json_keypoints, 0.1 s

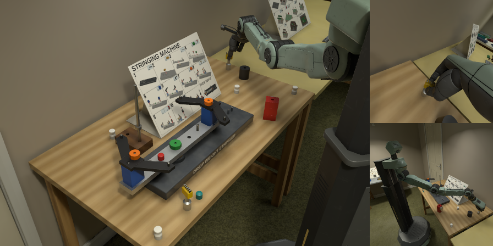R 938 35 78, 11 24 -97, 91 -42 0, 2, tips 18 41 148, 21 72 150, 8 52 84, -14 48 74. Base. Camera -672 580 895, 79 -16 -59, -19 -98 1
{"arm": {"points": [925.4, 6.7, 194.2, 928.2, 39.5, 78.3, 948.0, 30.5, 78.2], "thumb": [18.4, 41.1, 148.1], "index": [21.2, 71.5, 150.2], "middle": [8.2, 52.5, 83.7], "ring": [-13.8, 48.5, 74.4]}, "base": [0.0, 0.0, 0.000]}

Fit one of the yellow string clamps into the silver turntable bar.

{"arm": {"points": [926.6, 7.5, 194.0, 930.3, 40.0, 78.1, 948.5, 31.6, 78.1], "thumb": [22.2, 65.5, 138.7], "index": [25.5, 47.1, 140.2], "middle": [8.2, 52.5, 79.7], "ring": [-13.8, 49.5, 71.4]}, "base": [0.0, 0.0, 0.001]}
